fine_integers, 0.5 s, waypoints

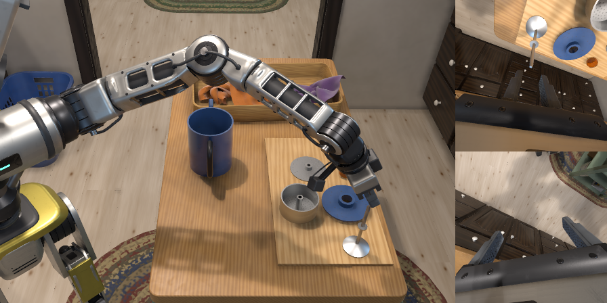R 378 -343 276, 0 0 -100, 0 100 0, 110. L 553 587 190, 25 42 -87, -86 52 0, 32. Base. Camera 853 -101 926, -54 50 -67, 67 74 2
37752,-34320,27608,1,31408,-5,11000,55261,58655,19020,-13149,23280,3524,3178,0,0,0

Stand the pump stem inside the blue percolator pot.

37741,-34332,27602,3,31414,-1,11000,55698,58845,13303,-13114,23164,3492,3178,-19,-1,1
